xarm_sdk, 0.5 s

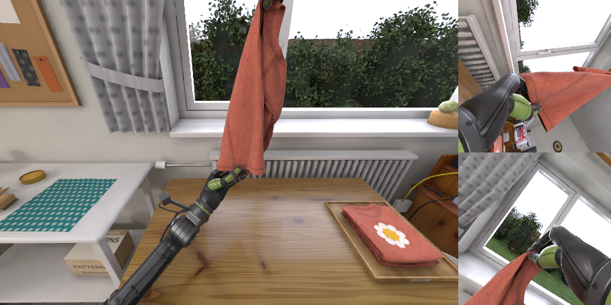R 567 -78 645, 76 14 -64, 63 9 77, 0, tips 15 41 125, 22 52 126, 4 49 126, -12 47 122, -28 49 109. L 531 -25 267, 2 -79 62, -100 -1 1, 5, tips 15 -35 124, 21 -54 126, 4 -56 125, -12 -50 122, -28 -53 110. Base. Head 0 29. Camera 113 -1 542, 88 0 -48, 0 -100 0
right.set_servo_cartesian([567.4, -78.3, 644.6, 129.8, -1.1, 99.6])
right.set_gripper_position(0)
right.move_thumb(15.0, 41.4, 124.8)
right.move_index(22.0, 52.5, 126.3)
right.move_middle(3.9, 48.6, 125.9)
right.move_ring(-12.2, 46.6, 121.8)
right.move_little(-27.6, 48.7, 109.3)
left.set_servo_cartesian([531.3, -25.0, 267.1, 1.1, -51.9, 89.9])
left.set_gripper_position(43)
left.move_thumb(14.8, -35.0, 124.0)
left.move_index(20.9, -54.2, 125.6)
left.move_middle(3.5, -55.7, 125.0)
left.move_ring(-12.4, -50.4, 122.2)
left.move_little(-27.8, -52.9, 109.7)
base.move(0.0, 0.0, 0.0)
head.move(-0.1, 28.6)

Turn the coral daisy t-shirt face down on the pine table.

right.set_servo_cartesian([567.5, -78.3, 644.9, 129.7, -1.0, 99.6])
right.set_gripper_position(3)
right.move_thumb(21.4, 84.3, 98.5)
right.move_index(18.1, 26.0, 113.2)
right.move_middle(5.4, 35.4, 118.4)
right.move_ring(-12.2, 47.3, 121.8)
right.move_little(-27.6, 49.6, 109.2)
left.set_servo_cartesian([531.2, -25.1, 267.1, 1.1, -51.9, 89.9])
left.set_gripper_position(0)
left.move_thumb(15.3, -35.0, 123.5)
left.move_index(20.9, -47.0, 124.5)
left.move_middle(3.5, -48.0, 125.1)
left.move_ring(-12.4, -47.2, 122.1)
left.move_little(-27.7, -49.3, 109.6)
base.move(0.0, 0.1, 0.0)
head.move(-0.2, 28.7)
